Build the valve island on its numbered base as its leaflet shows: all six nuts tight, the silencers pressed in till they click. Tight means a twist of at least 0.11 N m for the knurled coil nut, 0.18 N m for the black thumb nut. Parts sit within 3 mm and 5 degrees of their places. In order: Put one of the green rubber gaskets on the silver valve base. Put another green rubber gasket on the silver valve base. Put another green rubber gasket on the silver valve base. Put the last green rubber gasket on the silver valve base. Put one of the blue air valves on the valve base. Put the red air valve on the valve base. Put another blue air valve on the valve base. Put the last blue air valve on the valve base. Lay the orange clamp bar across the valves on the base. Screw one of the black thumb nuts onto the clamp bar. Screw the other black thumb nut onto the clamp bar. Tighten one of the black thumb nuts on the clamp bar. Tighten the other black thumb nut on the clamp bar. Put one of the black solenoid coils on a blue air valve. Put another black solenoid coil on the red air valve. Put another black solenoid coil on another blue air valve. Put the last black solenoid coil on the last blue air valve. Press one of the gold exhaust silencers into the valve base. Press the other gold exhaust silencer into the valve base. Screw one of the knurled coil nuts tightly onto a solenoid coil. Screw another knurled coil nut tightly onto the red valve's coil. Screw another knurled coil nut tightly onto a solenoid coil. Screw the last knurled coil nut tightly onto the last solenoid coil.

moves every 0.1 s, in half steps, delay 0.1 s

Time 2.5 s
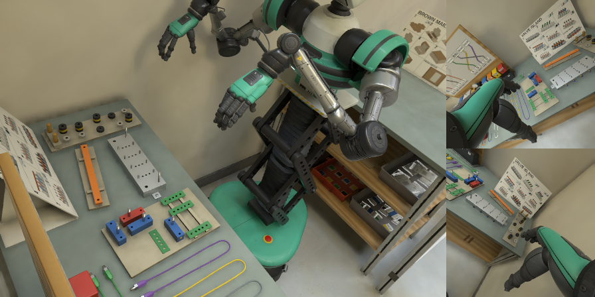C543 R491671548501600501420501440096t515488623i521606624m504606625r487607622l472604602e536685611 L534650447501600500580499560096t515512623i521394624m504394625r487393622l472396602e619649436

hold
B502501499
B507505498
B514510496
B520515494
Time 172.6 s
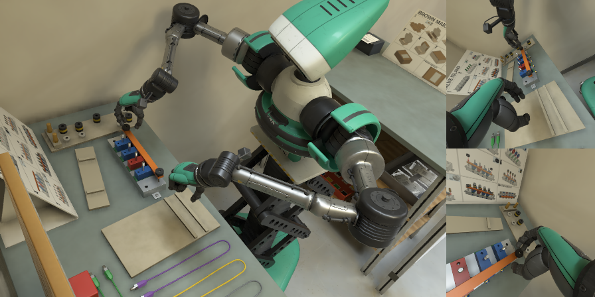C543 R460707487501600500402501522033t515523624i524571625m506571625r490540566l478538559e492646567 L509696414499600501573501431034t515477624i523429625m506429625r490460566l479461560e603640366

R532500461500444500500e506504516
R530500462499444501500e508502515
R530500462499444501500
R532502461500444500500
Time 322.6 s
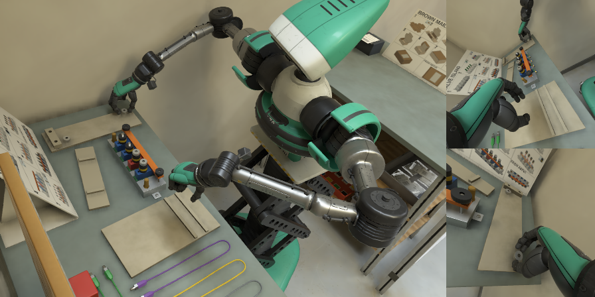C543 R445730533501600500404501472022t515528625i523565626m507566626r490540566l479539559e526659600 L509696414499600501573501431034t515477624i523429625m506429625r490460566l479461560e603640366

Rt500505500i500494500m500494500
Rt500500499i500493500m500499500
Rt500504499i500497499m500498499
R500500500501500499500t501510497i499497498m500496498r500500498l500500499
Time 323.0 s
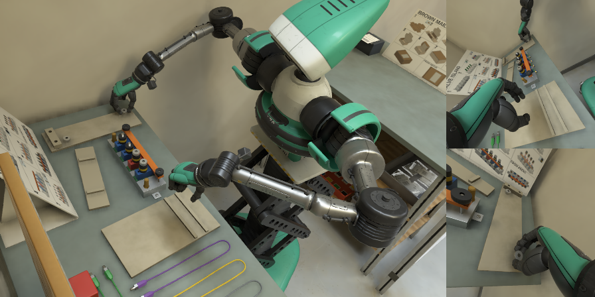C543 R445730533501600500404501472017t515529625i524560627m507563626r490540566l479539559e526659600 L509696414499600501573501431034t515477624i523429625m506429625r490460566l479461560e603640366

Rt501512497r500500497l500500497
hold
Rt501509498i499496499r500500497l501500497
Rm499495498r500500497l501501498
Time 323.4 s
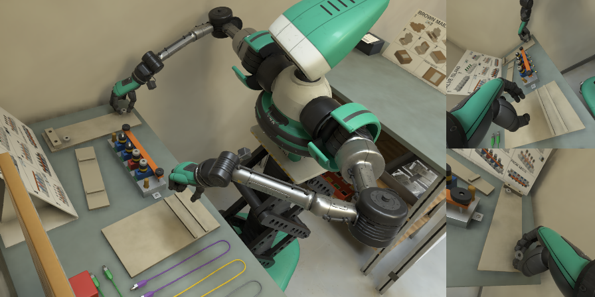C543 R445730533502600501404502472016t515531624i524561626m507563626r490540563l479539557e525659599 L509696414499600501573501431034t515477624i523429625m506429625r490460566l479461560e603640366

Rl501501498
R500496500r500500497l500500498
R500486500
R500472500r500501497l500500498
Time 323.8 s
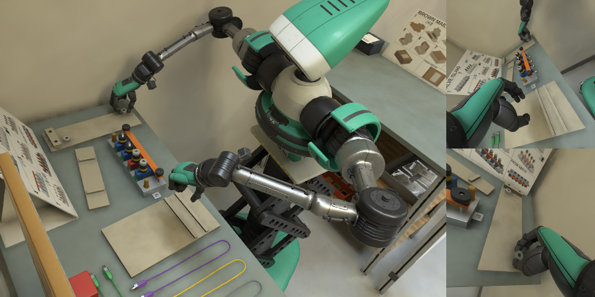C543 R445730533502600501404502472016t515531624i524561626m506563626r491540560l479540554e526659599 L509696414499600501573501431034t515477624i523429625m506429625r490460566l479461560e603640366

R501454499
R503440492500498500500
R511442461500494500500r499501499l500501499
R520450426500490500500
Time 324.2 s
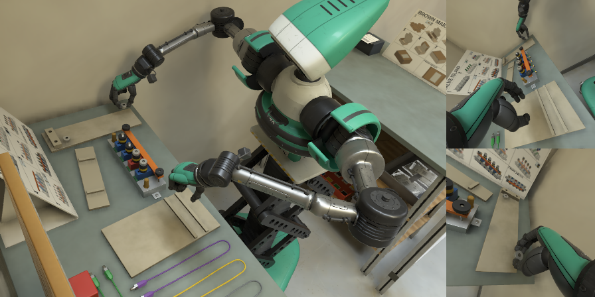C543 R446719530501600500405501470016t515531624i524561626m506563626r490541557l479540552e526659600 L509696415499600501573501431034t515477624i523429625m506429625r490460566l479461560e603640366

R530460395500488500500
R534466379500486500500r500502499l500501499
R537470370500484500500
R537470370501482499500t500510498e420464438
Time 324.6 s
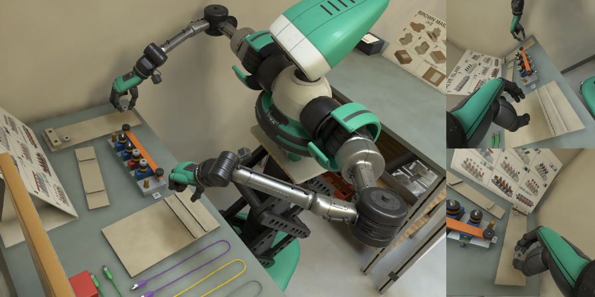C543 R451711507501600501408501461016t515531624i524561626m506563626r490543556l478542551e513655592 L509696414499600501573501431034t515477624i523429625m506429625r490460566l479461560e603640366

R537470370500484500500t500511497i499495498m500494498e420456426
R535470374500484500500t501512496i499494498m500494497e427454418
R535480383500486500500t500508498i500496499m500495498e435462419
R530488398499488499500t501509498e449470422
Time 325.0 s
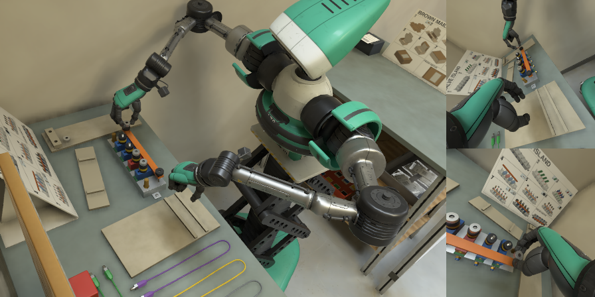C543 R458706482501600502413502451015t515531624i524560625m506563625r490543556l478542551e498646576 L509696414499600501573501431034t515477624i523429625m506429625r490460566l479461560e603640366

R518502433499492501500t500508498
R509510468t501509497
R505512493499498499500
hold
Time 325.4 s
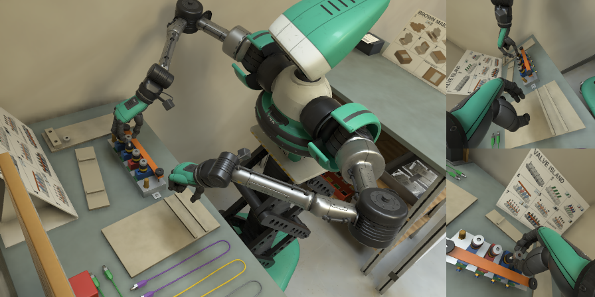C543 R461707472501600502415502448015t515531624i524560626m506563625r490543556l478542551e493644569 L509696414499600501573501431034t515477624i523429625m506429625r490460566l479461560e603640366

hold
hold
hold
hold
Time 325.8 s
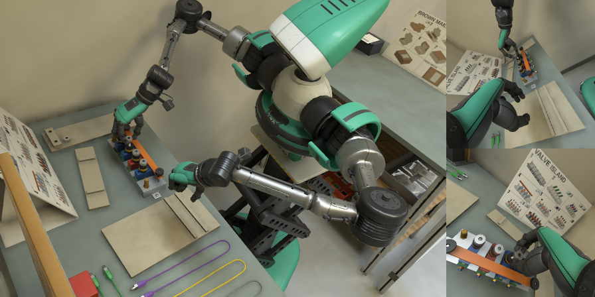C543 R461708472502600501415502447015t515531624i524560626m506563625r490543556l478542551e493644569 L509696414499600501573501431034t515477624i523429625m506429625r490460566l479461560e603640366

hold
hold
R500500500500500503500
R501502501
R501506501
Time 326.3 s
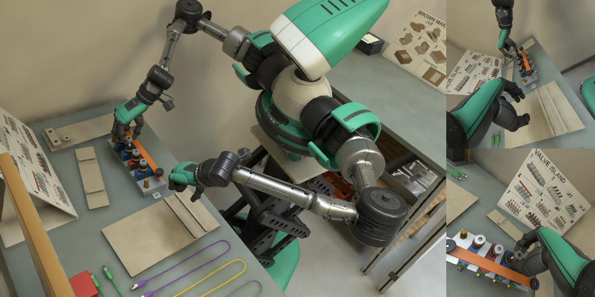C543 R461708473501600501415501447015t515531624i524560626m506563625r490543556l478542551e494644569 L509696414499600501573501431034t515477624i523429625m506429625r490460566l479461560e603640366

R501508501499502501500
R501512501
R501514501
R501512499
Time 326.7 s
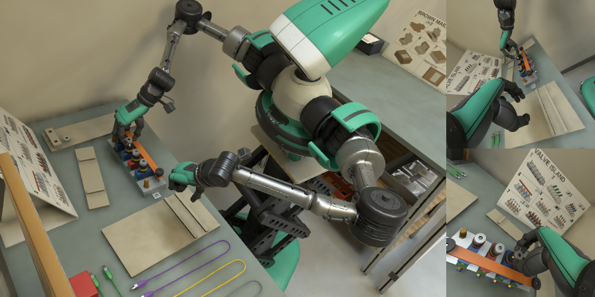C543 R461710473500600500415500448015t515531624i524560626m506563625r490543556l478542551e493645570 L509696414499600501573501431034t515477624i523429625m506429625r490460566l479461560e603640366

R500510500
Rt500508498i499496498
hold
Rt500510498
Rt500509498i499496499
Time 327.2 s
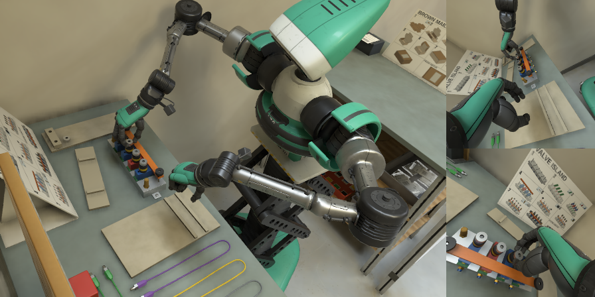C543 R461711473500600500415500448015t515531624i524560625m506562625r490543556l478542551e493646569 L509696414499600501573501431034t515477624i523429625m506429625r490460566l479461560e603640366

Rt500510498
Rt500511497i499495499m500495498
Rt500512497m500494498
hold
Rt500509498i499496499m500496499
R500500500t500503499i500499499m500498499
Rt500499500i500501500m500501500
Rt500499500i500501500m500501500
Rt500498500i500502500m500502500
R499500501t500498500i500503500m500503500
R495502507501500499500t500496500i500507500m500504500r500499501l500499501
R484502525t500497500i500505500r500500503
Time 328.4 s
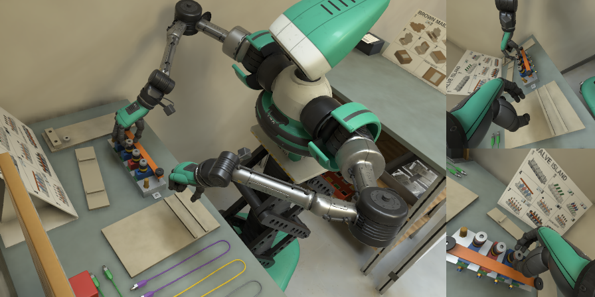C543 R460712474501600501415501448025t515526625i524566625m506567626r490543557l478541551e493646569 L509696414499600501573501431034t515477624i523429625m506429625r490460566l479461560e603640366

R477500534r500499504l501498505
R484498503i499501500r500497505l501499504
R504498462r500498506l501498504
R529500445l500499504e476484452
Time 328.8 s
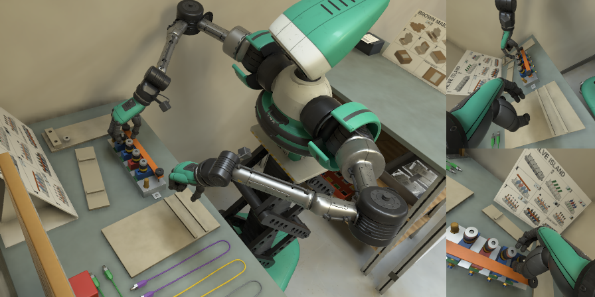C543 R458712474501600501415501448028t515525625i524568625m506568626r490540562l479539556e493646569 L509695415499600501573501431034t515477624i523429625m506429625r490460566l479461560e603640366

R544500456t500501500r500501503
R536498489r500500502
R517500525l500501501
R490500552
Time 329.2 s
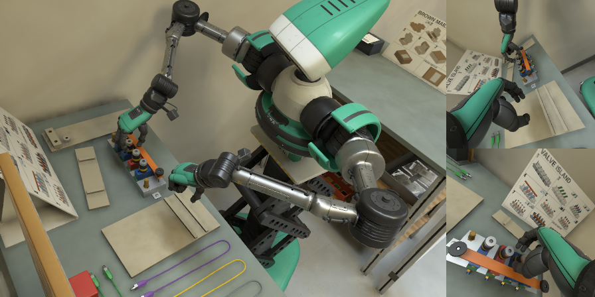C543 R464711471500600501415501448029t515526625i523568625m507571626r490540566l478539559e492645567 L509696414499600501573501431034t515477624i523429625m506429625r490460566l479461560e603640366

R473500557500500500500
R465502542m499494498
R466502519i499495499
R481500479m500499500
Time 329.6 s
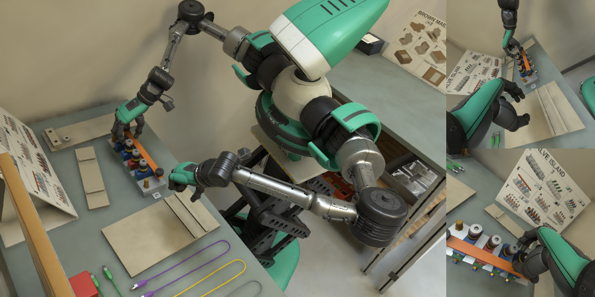C543 R459712478501600501415501448027t515526625i524569625m506567625r490540566l478539559e496647574 L509696415499600501573501431034t515477624i523429625m506429625r490460566l479461560e603640366

R503498449e474482453
R529500442m500501500
R542498457
R536498489t503504499
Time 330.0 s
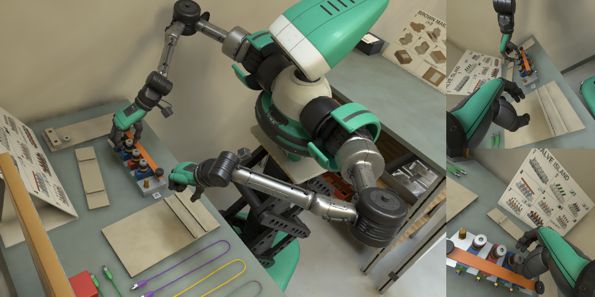C543 R462712469501600501415501448028t514525625i523568625m506568625r490540566l478539559e491645565 L509696414499600501573501431034t515477624i523429625m506429625r490460566l479461560e603640366

R517500525
R492500551t501500500
R473500557t500499500m500499500
R465502542m500494499
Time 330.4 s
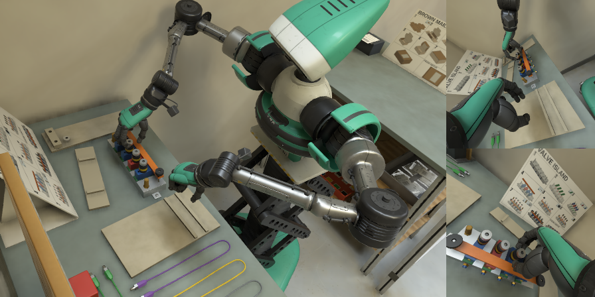C543 R462711475500600501415500448030t515526624i525572626m506570626r490540566l478539559e495647572 L509696414499600501573501431034t515477624i523429625m506429625r490460566l479461560e603640366

R466502519
R483500481i499496500m500499500
R501498450i500499500m500501500e474482450
R527498443
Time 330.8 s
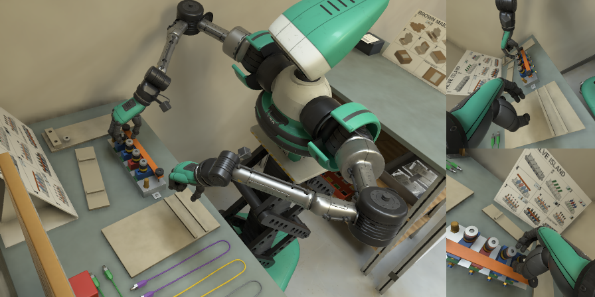C543 R459712472501600502415501448029t513523624i523567625m506568625r490540566l478539559e493646569 L509696415499600501573501431034t515477624i523429625m506429625r490460566l479461560e603640366

R544498456i500501500
R537500491t503504500
R517500525
R489500550
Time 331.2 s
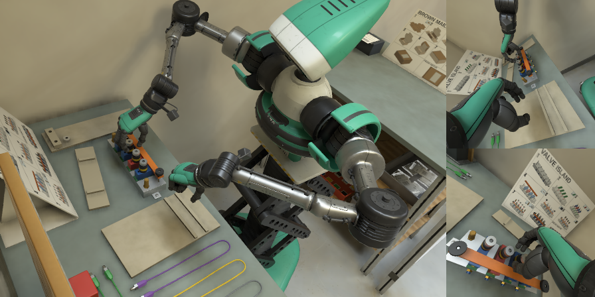C543 R464712470500600501415501448028t515526624i523568625m507569625r490540566l478539559e492645567 L509696414499600501573501431034t515477624i523429625m506429625r490460566l479461560e603640366

R473500557
R465502542m499494499
R466502519i499495499
R481500479m500499500e487488479
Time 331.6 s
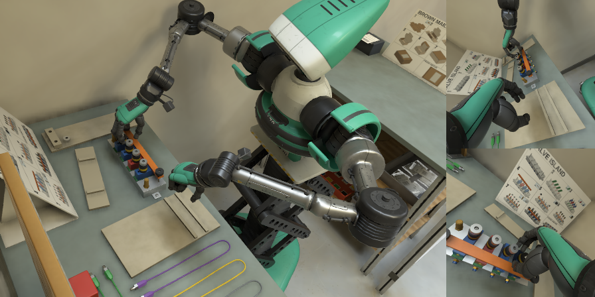C543 R458712478501600501415501448026t515526624i523568625m506567625r490540566l478539559e496647574 L509696415499600501573501431034t515477624i523429625m506429625r490460566l479461560e603640366

R503498449e476482455
R529498442m500501500e475484448
R545500457
R536500489
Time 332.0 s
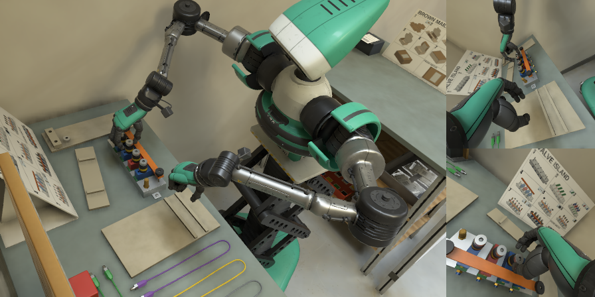C543 R464712468500600501415501448027t515525624i523567625m506568625r490540566l478539559e491644565 L509696414499600501573501431034t515477624i523429625m506429625r490460566l479461560e603640366

R514500525
R489498550
R474500555
R466502543m499495499
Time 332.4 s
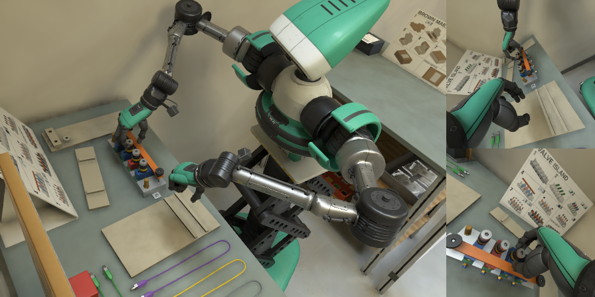C543 R461712476500600501415501448030t515526624i524572626m506569625r490540566l478539559e495646572 L509696414499600501573501431034t515477624i523429625m506429625r490460566l479461560e603640366

R466502519
R483500481
R503498449e474484453
R527498443m500501500e476480449
